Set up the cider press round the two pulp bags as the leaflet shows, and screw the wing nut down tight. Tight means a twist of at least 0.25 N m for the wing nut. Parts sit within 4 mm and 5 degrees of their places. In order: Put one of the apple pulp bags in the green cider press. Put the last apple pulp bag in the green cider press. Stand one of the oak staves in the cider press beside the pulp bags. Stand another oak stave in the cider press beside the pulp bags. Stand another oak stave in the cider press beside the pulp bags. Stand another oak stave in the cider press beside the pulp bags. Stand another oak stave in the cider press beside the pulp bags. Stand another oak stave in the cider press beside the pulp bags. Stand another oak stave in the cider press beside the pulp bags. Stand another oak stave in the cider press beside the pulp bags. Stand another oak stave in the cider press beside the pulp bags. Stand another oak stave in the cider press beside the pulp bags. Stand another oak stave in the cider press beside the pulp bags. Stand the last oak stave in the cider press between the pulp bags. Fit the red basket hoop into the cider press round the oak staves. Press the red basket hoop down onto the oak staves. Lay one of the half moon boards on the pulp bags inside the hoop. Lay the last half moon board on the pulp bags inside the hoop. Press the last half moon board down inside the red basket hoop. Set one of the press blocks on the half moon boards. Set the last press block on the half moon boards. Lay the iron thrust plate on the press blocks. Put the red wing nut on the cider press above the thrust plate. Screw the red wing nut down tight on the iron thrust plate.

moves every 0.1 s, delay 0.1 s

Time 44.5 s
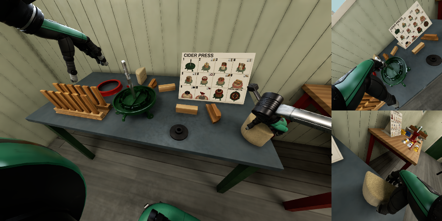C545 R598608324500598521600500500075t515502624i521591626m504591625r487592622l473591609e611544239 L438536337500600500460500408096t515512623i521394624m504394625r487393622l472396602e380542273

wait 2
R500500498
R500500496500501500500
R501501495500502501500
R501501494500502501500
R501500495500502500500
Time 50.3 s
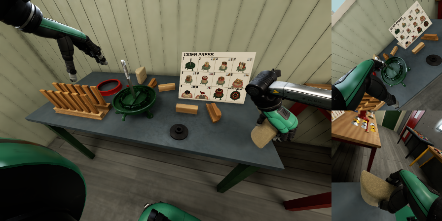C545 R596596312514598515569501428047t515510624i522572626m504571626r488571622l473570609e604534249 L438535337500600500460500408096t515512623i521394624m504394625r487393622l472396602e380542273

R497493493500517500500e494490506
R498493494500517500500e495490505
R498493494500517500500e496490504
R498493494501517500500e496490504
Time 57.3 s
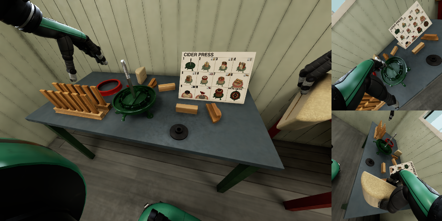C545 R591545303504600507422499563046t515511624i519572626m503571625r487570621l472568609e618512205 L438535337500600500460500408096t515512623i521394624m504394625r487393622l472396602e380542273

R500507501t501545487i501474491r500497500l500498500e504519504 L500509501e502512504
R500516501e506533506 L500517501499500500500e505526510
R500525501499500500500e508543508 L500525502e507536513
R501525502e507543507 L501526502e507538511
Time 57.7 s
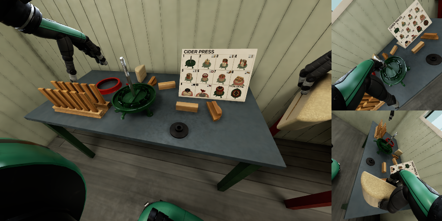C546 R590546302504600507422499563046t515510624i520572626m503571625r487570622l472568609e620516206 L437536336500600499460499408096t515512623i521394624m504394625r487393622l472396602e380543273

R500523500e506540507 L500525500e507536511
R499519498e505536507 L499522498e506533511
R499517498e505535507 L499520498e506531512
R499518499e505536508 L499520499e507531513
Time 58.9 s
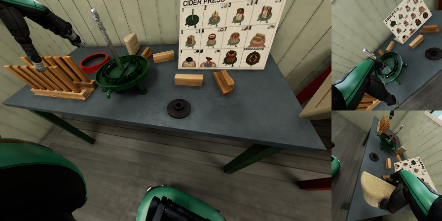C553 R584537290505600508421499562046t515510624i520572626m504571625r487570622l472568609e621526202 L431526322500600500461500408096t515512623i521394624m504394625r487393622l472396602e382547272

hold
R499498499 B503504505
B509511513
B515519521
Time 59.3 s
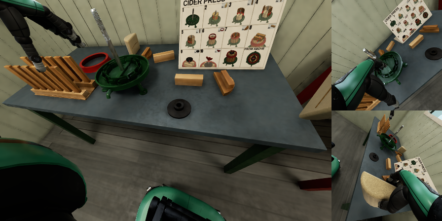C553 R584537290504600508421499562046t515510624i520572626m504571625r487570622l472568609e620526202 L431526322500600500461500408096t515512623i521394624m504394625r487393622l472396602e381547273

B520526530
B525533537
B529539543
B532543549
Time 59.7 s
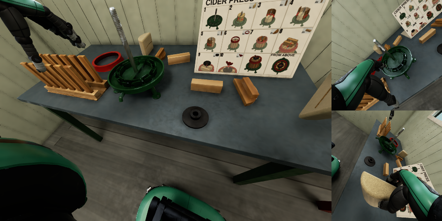C553 R584537290504600508421499562046t515510624i520572626m504571625r487570622l472568609e620526202 L431526322500600500461500408096t515512623i521394624m504394625r487393622l472396602e381547272

B534547553
Rr500496500l501498500 B536549554
L498500500 B536549555
B535548554
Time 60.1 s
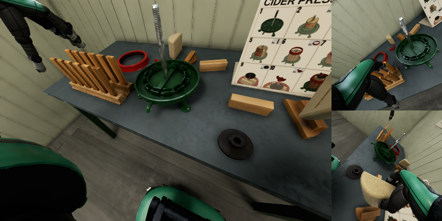C553 R584537290505600508421499562046t515510624i520572626m504571625r487570622l472568609e620526202 L431526322500600500461500408096t515512623i521394624m504394625r487393622l472396602e382547272

B533545551
Rt500545486r500495499 B531541547
B528536541
B523531534
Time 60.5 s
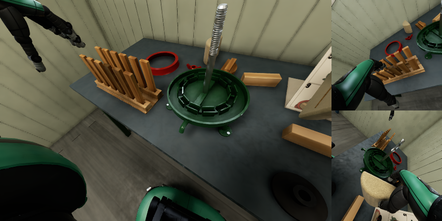C553 R584537290505600507421499562046t515510624i520572626m504571625r487569622l473567609e621525201 L431527322500600500461500408096t515512623i521394624m504394625r487393622l472396602e382547272

B518524527
B512515518
B506507509
hold
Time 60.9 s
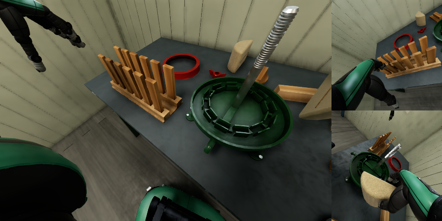C553 R584537290505600507421499562046t514511624i520572626m504571625r487569622l472568609e621525201 L431527322500600499461500408096t515512623i521394624m504394625r487393622l472396602e382547271

hold
hold
hold
hold
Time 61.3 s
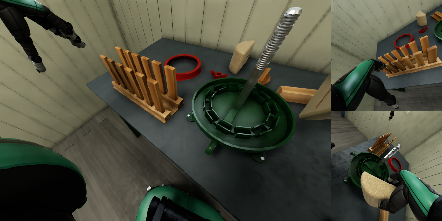C553 R584537290505600508421499562046t514510624i520572626m504571625r487569622l472568609e620526202 L431526322500600500461500408096t515512623i521394624m504394625r487393622l472396602e382547272

hold
hold
R494499502497500502500
R488501505494499505500
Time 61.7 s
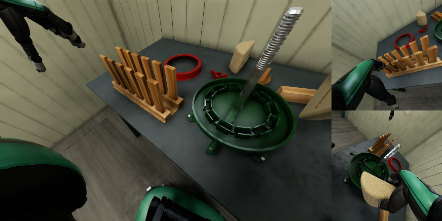C553 R584537290505600508421499562046t514510624i520572626m504571625r487569622l472568609e621526202 L431526322500600500461500408096t515512623i521394624m504394625r487393622l472396602e382547272

R483503508492499507500
R480503509490499508500
R478504510489499508500
R478504511490499508500t502546487i500475491m501487496l500498500
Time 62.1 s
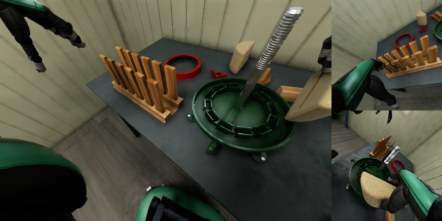C553 R577539293495600496421498561046t514510624i520571626m504570625r487569622l473568609e620526210 L431526322500600500461500408096t515512623i521394624m504394625r487393622l472396602e382547272

R479505512490499508500
R479506512490499508500
R479508513491499508500
R480508513491499508500
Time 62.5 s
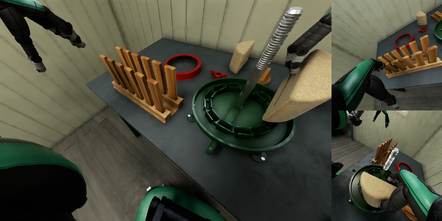C553 R566543298482596479420498560046t514510624i521571626m504570625r487569622l472568610e616528223 L431526322500600500461500408096t515512623i521394624m504394625r487393622l472396602e382547272

R485507511493499506500
R491504507495499504500
R496500503
hold
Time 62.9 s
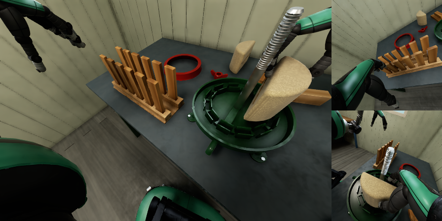C553 R560546302475592470419497559046t514510624i521571626m504570625r487569622l472568610e614530228 L431527322500600500461500408096t515512623i521394624m504394625r487393622l472396602e382547272

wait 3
R500497500
hold
Rt503546487l499498500
R499497500
hold
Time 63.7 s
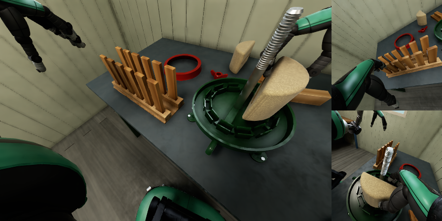C553 R560546303475592470419497559046t514510624i521571626m504570625r487569622l472568610e614530229 L431527322500600500461500408096t515512623i521394624m504394625r487393622l472396602e382547272

hold
R500499500
R499500500498500501500
R498502500
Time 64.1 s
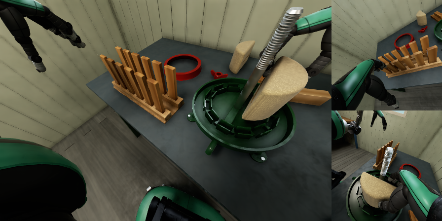C553 R560546303475592470419497559046t514510624i521571626m504570625r487569622l472568610e614530229 L431527322500600500461500408096t515512623i521394624m504394625r487393622l472396602e382547272

R497503501498501500500
R498503501498501500500
R498502501498500501500
R498502500498500501500
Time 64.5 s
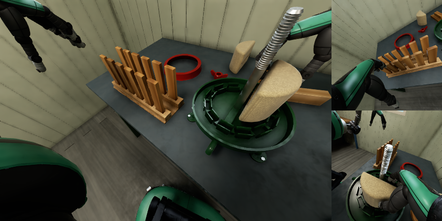C553 R559548303474591468419498559046t514510624i521571626m504570625r487569622l472568610e613531230 L431527322500600500461500408096t515512623i521394624m504394625r487393622l472396602e382547272

R499503500t504546487m500487496r501494499l500499500
R499503500
R500502500
R500502499
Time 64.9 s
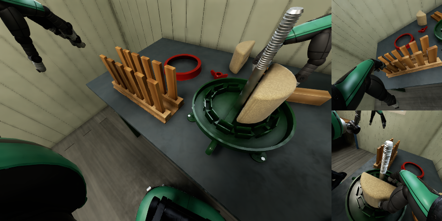C553 R558550304474591467419499559046t514510624i521571626m503570625r487569622l472568610e613532230 L431527322500600500461500408096t515512623i521394624m504394625r487393622l472396602e382547272

R500503499
R500503500
R500502500
R500503500
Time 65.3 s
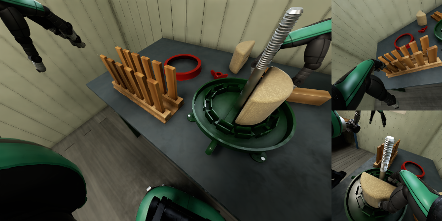C553 R559553304474591467420499559046t514510624i521571626m503570625r487569622l472567610e613532230 L431527322500600500461500408096t515512623i521394624m504394625r487393622l472396602e382547272

R500503499
R500503499
R500503499
R500503499
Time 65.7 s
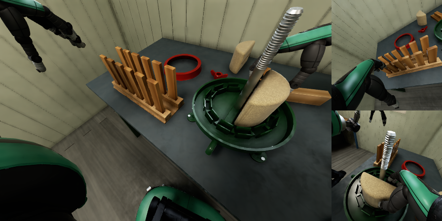C553 R559555303474591467420499559046t514510624i521571626m503570625r487569622l472567610e613533229 L431527322500600500461500408096t515512623i521394624m504394625r487393622l472396602e382547272

R500503500
R499502500
hold
R500498500
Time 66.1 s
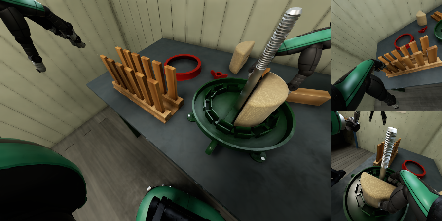C553 R559556304474591467420498559046t515510624i521571625m503570625r487568622l472567610e614534229 L431527322500600500461500408096t515512623i521394624m504394625r487393622l472396602e382547272

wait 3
Rm501488496l501499499
hold
R499497500
R498497500
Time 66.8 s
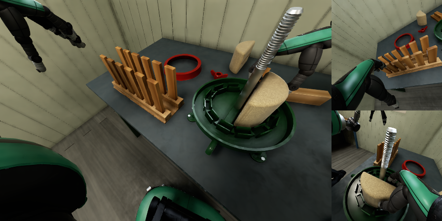C553 R559556304474591467419498559046t515510624i521571625m504570625r487568622l473567609e613534229 L431527322500600500461500408096t515512623i521394624m504394625r487393622l472396602e382547272

R497497501
R497497501500498500500
R498498500
R499500500
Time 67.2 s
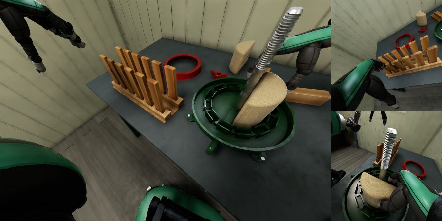C553 R558556304474591467419499558046t515510624i521571625m504570625r487568622l473567609e613534230 L431526322500600500461500408096t515512623i521394624m504394625r487393622l472396602e382547272

R500501500
hold
hold
hold
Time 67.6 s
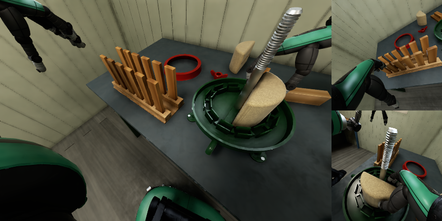C553 R558556304475591467418498558046t515510624i521571625m504570625r487568622l473567609e613534231 L431527322500600500461500408096t515512623i521394624m504394625r487393622l472396602e382547272

R500498500
hold
hold
hold
hold
R500498500
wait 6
R500499500t502539491i500480494m500490497r500495499l499500500
Rt500515499i500492498m500496499r500498500l499500500
Rt500499500i500501500m500501500r500501500l500501500
Rt500499500
Rt500499500i500502500m500502500r500502500l501502500
R500500499t500499500i500502500m500502500r500503500l500503500
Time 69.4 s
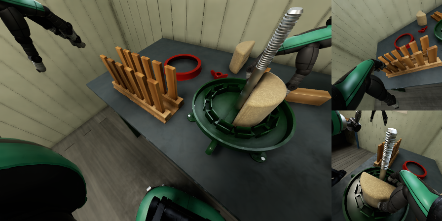C553 R558556304474591466419498558050t515507625i521573626m504571625r487569622l473568609e613534231 L431527322500600500461500408096t515512623i521394624m504394625r487393622l472396602e382547272

Rt500498499i500505500m500506500r500506500l500507500
Rt500497499i500510500m500511500r500512500l500513500
Rt500496500i500513500m500514500r500517499l500518500
Rt500498501r500513499l500512500
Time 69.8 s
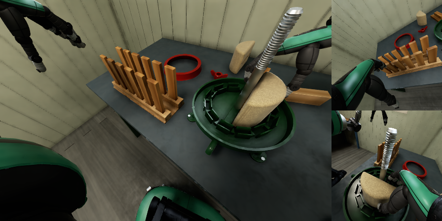C553 R558556304474591466418499558061t515504624i521581626m504580625r487579622l473579609e613534231 L431527322500600500461500408096t515512623i521394624m504394625r487393622l472396602e382547272

Rt500501501
Rt500502500
hold
Rt500501500
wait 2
R502493502
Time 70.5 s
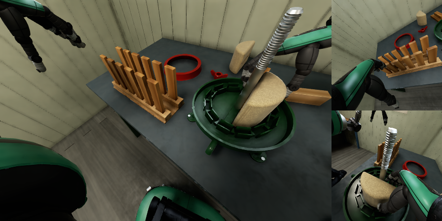C553 R558556304474591466418499558068t515505625i521588626m504588625r487589621l473588609e613534231 L431527322500600500461500408096t515512623i521394624m504394625r487393622l472396602e382547272

R504486505
R507479507501500499500
R509476508
R513475507503501498500
